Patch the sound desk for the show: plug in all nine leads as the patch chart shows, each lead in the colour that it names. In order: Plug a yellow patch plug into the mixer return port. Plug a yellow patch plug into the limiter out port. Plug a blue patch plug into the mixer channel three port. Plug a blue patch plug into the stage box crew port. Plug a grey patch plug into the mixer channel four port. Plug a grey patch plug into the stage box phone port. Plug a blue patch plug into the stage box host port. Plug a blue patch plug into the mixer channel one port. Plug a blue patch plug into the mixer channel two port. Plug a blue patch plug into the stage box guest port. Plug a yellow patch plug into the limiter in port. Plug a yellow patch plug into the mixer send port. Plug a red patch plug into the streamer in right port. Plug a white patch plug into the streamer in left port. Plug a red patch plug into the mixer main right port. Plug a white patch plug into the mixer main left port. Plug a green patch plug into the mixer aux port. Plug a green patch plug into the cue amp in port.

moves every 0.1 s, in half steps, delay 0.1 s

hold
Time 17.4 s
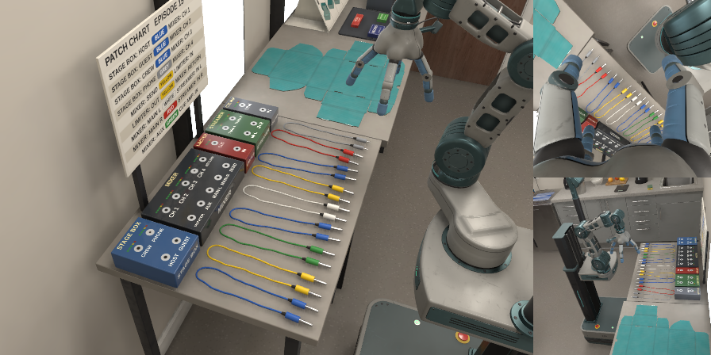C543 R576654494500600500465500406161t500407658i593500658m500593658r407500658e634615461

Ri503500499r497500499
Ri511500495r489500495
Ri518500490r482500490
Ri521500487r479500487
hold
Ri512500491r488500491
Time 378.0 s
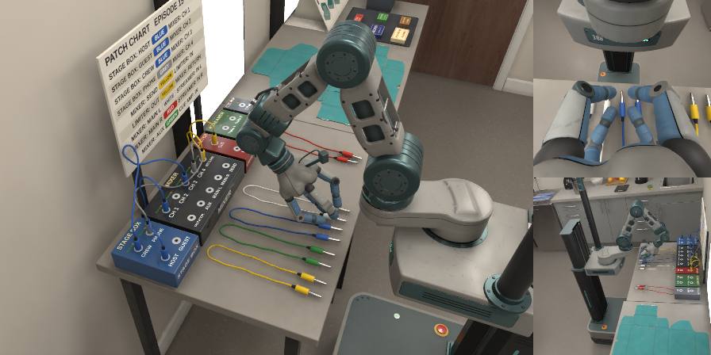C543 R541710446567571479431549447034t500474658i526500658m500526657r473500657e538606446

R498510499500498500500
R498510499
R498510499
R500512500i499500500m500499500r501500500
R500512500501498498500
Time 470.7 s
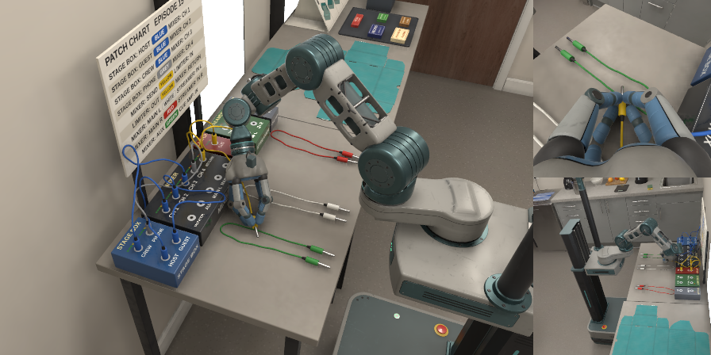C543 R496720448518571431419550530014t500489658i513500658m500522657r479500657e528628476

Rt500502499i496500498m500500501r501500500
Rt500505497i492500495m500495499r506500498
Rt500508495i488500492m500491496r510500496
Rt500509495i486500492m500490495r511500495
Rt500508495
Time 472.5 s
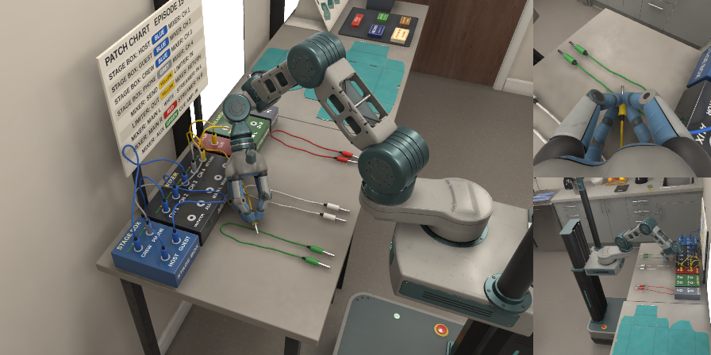C543 R496716448518571432419550530010t500492657i510500658m500520656r481500656e529626476

R499468502508496517500
R500466504510494520500
R501464507514494522500
R502466510515494525500
R501464512516492523500
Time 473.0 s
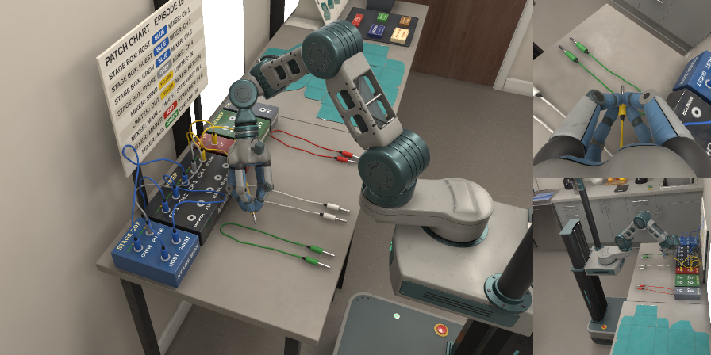C543 R496708449509578438411534531010t500492657i510500658m500520656r481500656e536615468

R502464514517492521500
R499464515517492521500
R501464516517492521500
R501464516517490521500
R501466516518490522500
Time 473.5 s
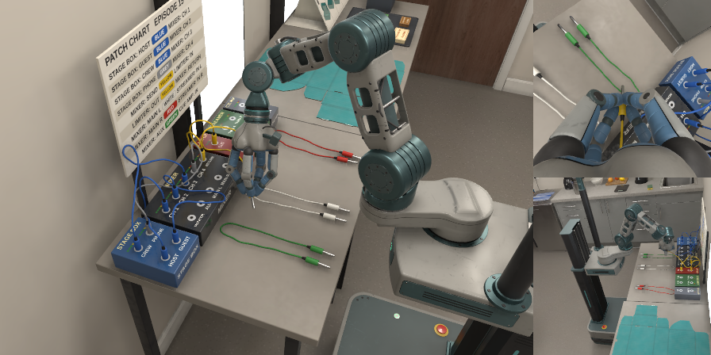C543 R496699454495587451404510528010t500492657i510500658m500520656r481500656e548605456

R499468517519490520500
R499468517520490518500
R498468519519490516500
R497466521519488516500
R498466523522486515500
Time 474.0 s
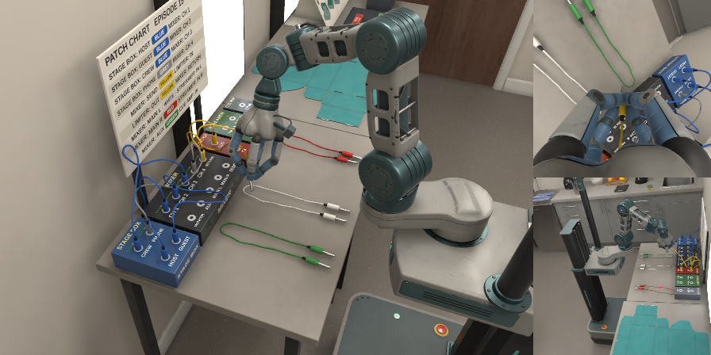C543 R495690459482592466402487518010t500492657i510500658m500520656r481500656e558600446

R497466525523488513500
R494466526523488513500
R495468529523486513500
R495470531523486513500
R493472530524488511500
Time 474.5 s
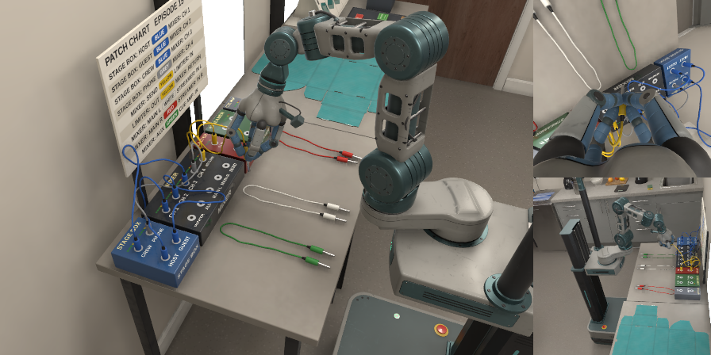C543 R494681466473595482404472501010t500492657i510500658m500520656r481500656e565598438

R493476530524488511500
R491480529524488509500e510500474
R492486527524488509500
R492492523524488509500
R493500523523488513500
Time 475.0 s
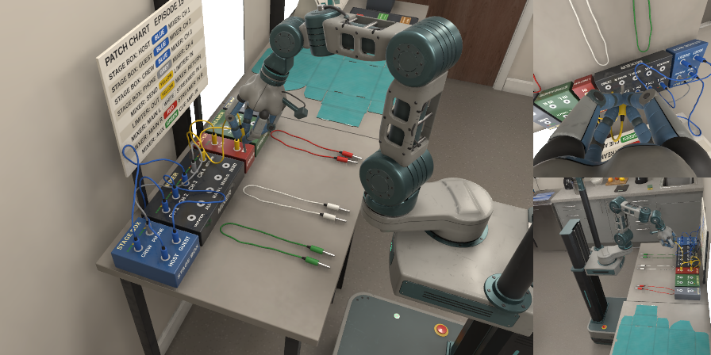C543 R491675475464593499408465483010t500492657i510500658m500520656r481500656e568598432

R493508523521490516500
R492516523520490518500
R490522522522490519500
R490528522523492517500
R490532517521492516500
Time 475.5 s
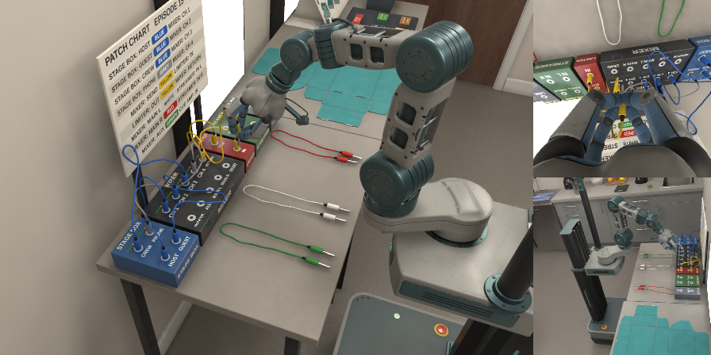C543 R488677481450586512417457466010t500492657i510500658m500520656r481500656e571598429

R489534515521492516500
R486534511520494514500
R485536508512498503500
R484538506503500495500
R481542507497500492500
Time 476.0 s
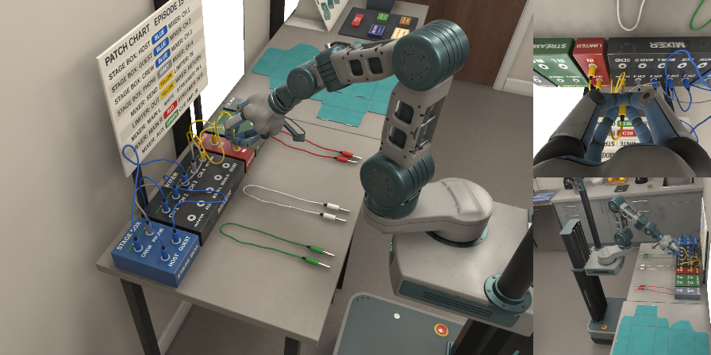C543 R485686485440577523424455453010t500492657i510500658m500520656r481500656e569598431

R481544507497500492500
R487538505499500493500
R490526502
R496514500499500497500
hold
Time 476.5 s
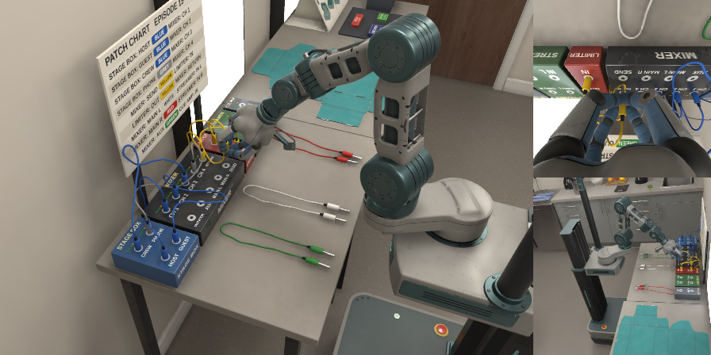C543 R481697487445581522421459454010t500492657i510500658m500520656r481500656e560599438

hold
hold
R500504500501500503500
R499508502
R500514500502500501500
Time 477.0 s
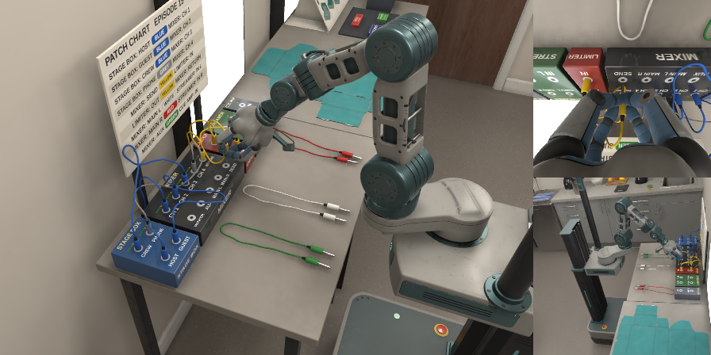C543 R480698487445581522421459454010t500492657i510500658m500520656r481500656e560599439

R500516500504500502500
R498514499
R497508501501500503500
hold
hold
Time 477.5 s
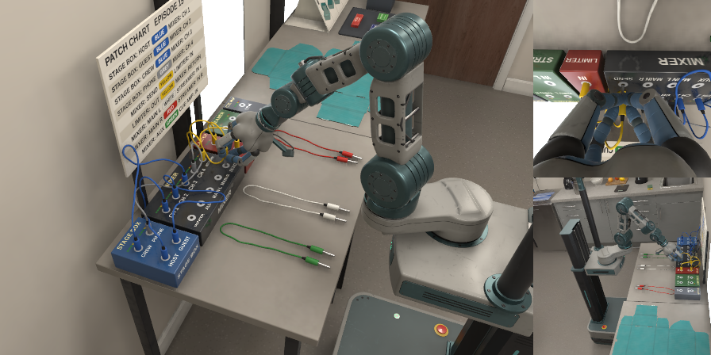C543 R480701487444580523422459453010t500492657i510500658m500520656r481500656e558599440

hold
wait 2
R501502498
hold
R501502498
R501504498
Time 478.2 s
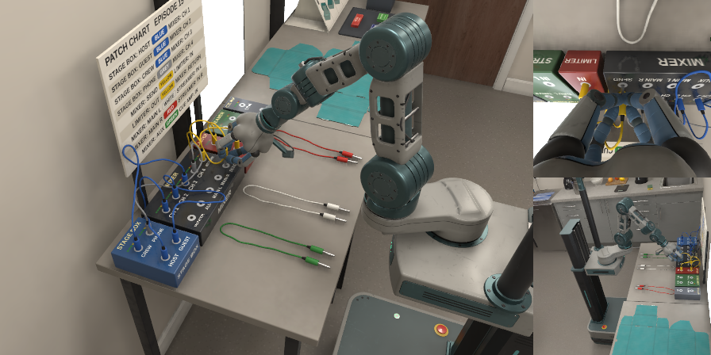C543 R480701487444579523422458453010t500492657i510500658m500520656r481500656e558600440

R500506500
R500508500
R500510500
R500510500
R500510500
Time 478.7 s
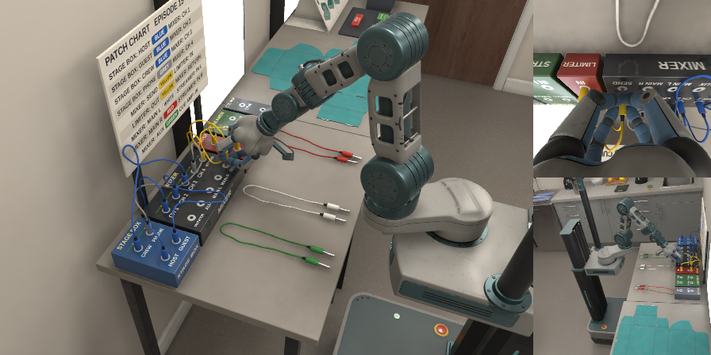C543 R480703487444579523422459453010t500492657i510500658m500520656r481500656e557600441

R500510500
hold
hold
hold
hold
Rt500506496i489500493m500492496r508500496
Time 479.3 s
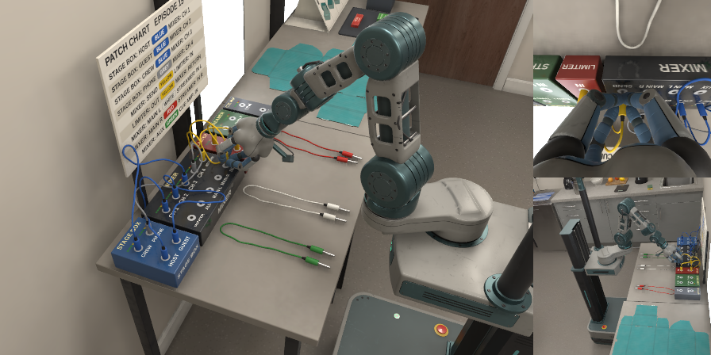C543 R480705487444579523422458453010t500492657i510500658m500520656r481500656e556600442

Rt500498499i498500497m500495499r504500499
Rt500490500i508500499m500500501r499500501
Rt500488501i511500500m500501501r497500501
hold
R500502500
hold
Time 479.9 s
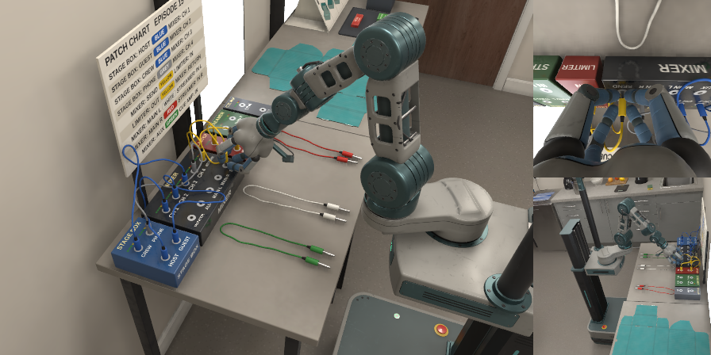C543 R480705487444579523422458453023t500480658i520500657m500522657r478500657e556600442

hold
R500492500
R500478500
R498472499
R498478499
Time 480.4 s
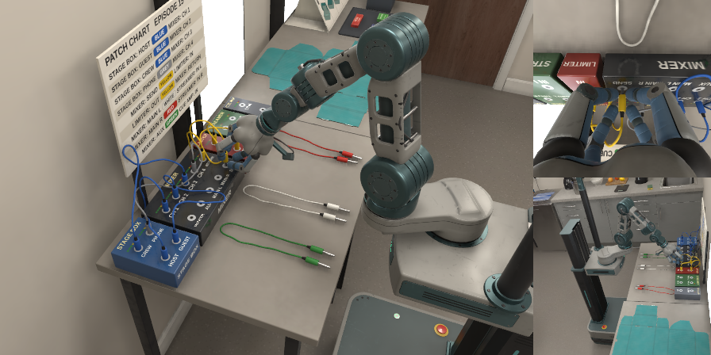C543 R480702487444579523422459453025t500479658i522500657m500522657r478500657e557600441

R500488500
hold
R499498502
Rt500506500i495500500m500495500r505500500
hold
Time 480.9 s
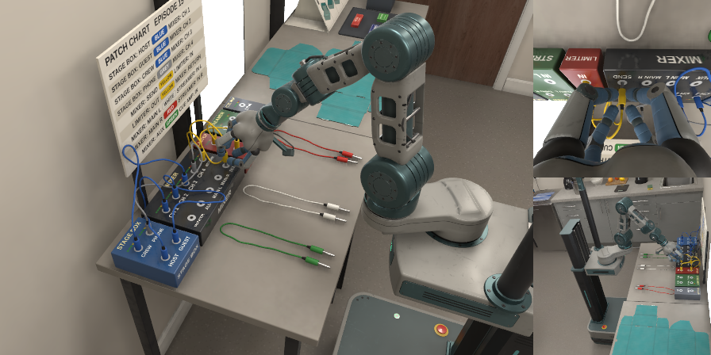C543 R480700487444579523422459453024t500479658i522500657m500522657r478500657e559599439

Rt500506500m500495500r505500500
Rt500506500i495500500m500495500r505500500
Rt500506500i495500500m500495500r505500500
Rt500506500i495500500m500499500r501500500
Rt500506499i495500500m500500499r500500499
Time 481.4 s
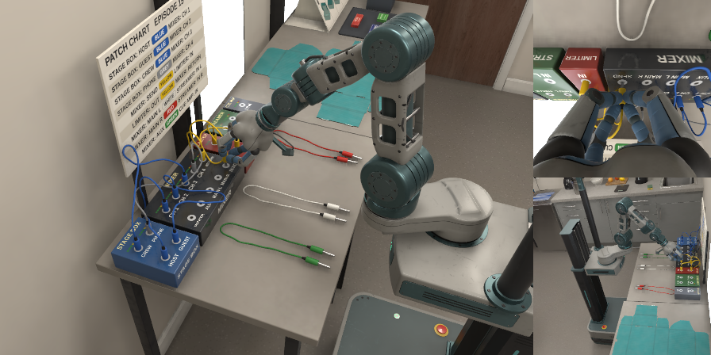C543 R480700487444579523422458453008t500489658i514500657m500516658r484500658e559599439

Rt500506499i495500500
Rt500507499i494500499
Rt500504499i493500499
Rt500502498i492500498
Ri491500498
Rt500507497i492500496m500496499r503500499
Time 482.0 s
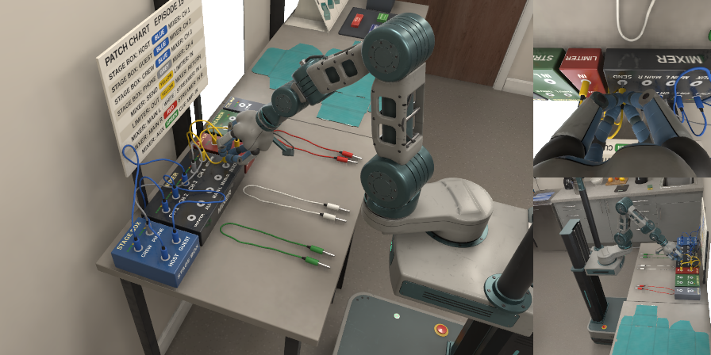C543 R480700487444579523422459453007t500491659i512500660m500517657r483500657e559599439

R500502500t500511495i488500492m500492496r508500496
R500506500t500513494i485500490m500489494r511500494
R500512500
R500514500i485500492
R500514500t500509496i489500495m500494498r505500498
R501514498
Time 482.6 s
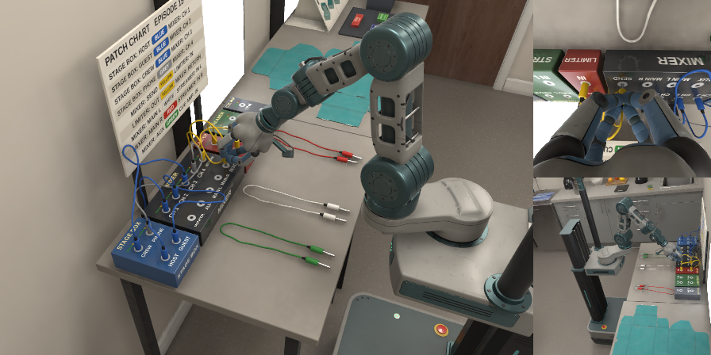C543 R480701487443579523422458453003t500493659i511500659m500515656r486500656e558599440

R501516498i488500494m500494497
R500516500
R500518500
hold
R498516499
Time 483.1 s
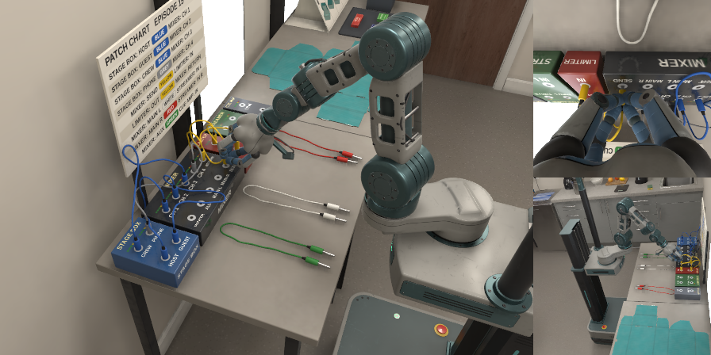C543 R480703487443579523423458453003t500493659i512500659m500515656r485500656e557600441

R498514499
R500516500
R500516500
R500516500
R498516499
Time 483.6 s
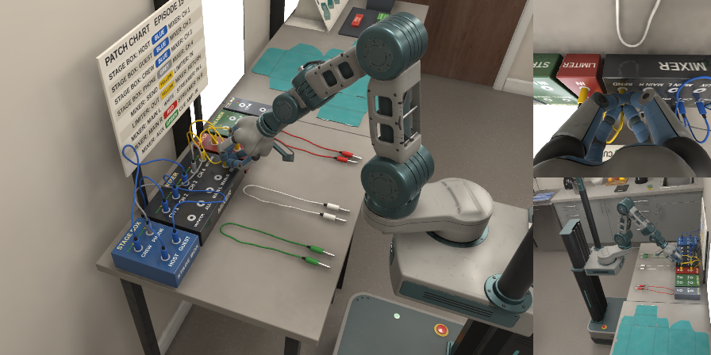C543 R480704487443579523423458453003t500493659i512500659m500515656r485500656e556600442

R498516499
R501516498
R501518498
R500520500
hold
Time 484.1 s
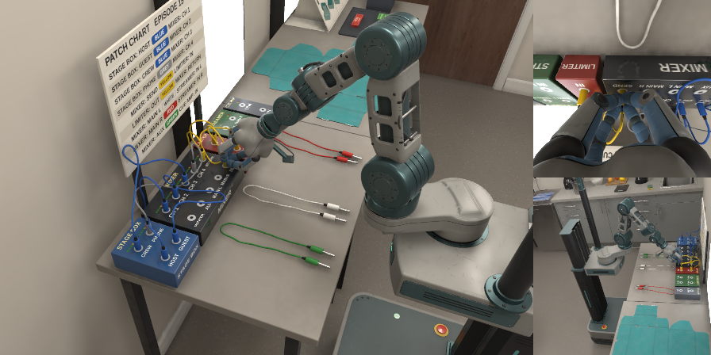C543 R480705487443578524423458453003t500493659i512500659m500515656r485500656e556600442

R501520498
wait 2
R501516498
R500510500
R498504499
R498500499499500497500
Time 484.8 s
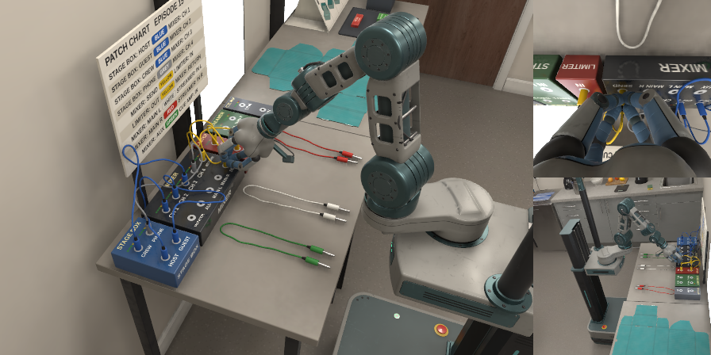C543 R480704487443579523423458453003t500493659i512500659m500515656r485500656e556600442

R498500499
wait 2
R500500500
R500498500
hold
R500496500
hold
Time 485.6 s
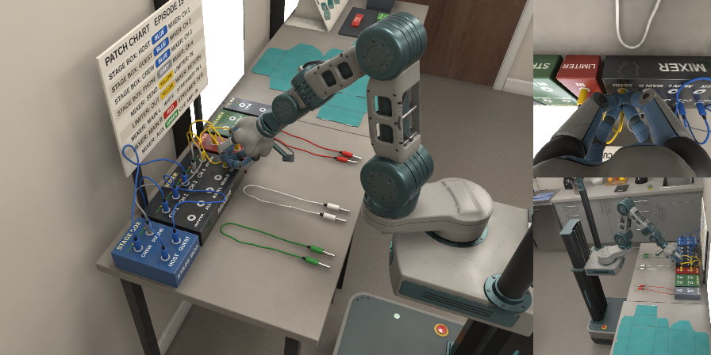C543 R480704487444579523422458453003t500493659i512500659m500514656r485500656e556600442

R498496499
R498496499
hold
R500496500
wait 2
Rt500506496i490500495m500497499r504500498
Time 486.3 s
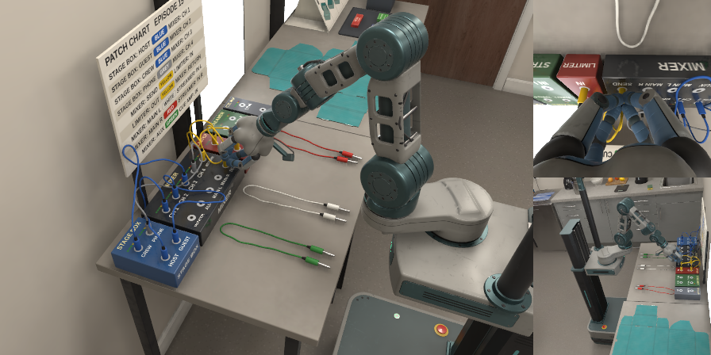C543 R480703487444579523422459453000t500493659i512500659m500513655r486500656e557600441

Rt500497498i499500497m500503501r499500500
Rt500486500i508500498m500509502r493500501
Rt500486498i511500498m500511502r491500501
Rt500488499m500511501r490500501
R500502500i506500500m500505500r495500500
Rr498500500
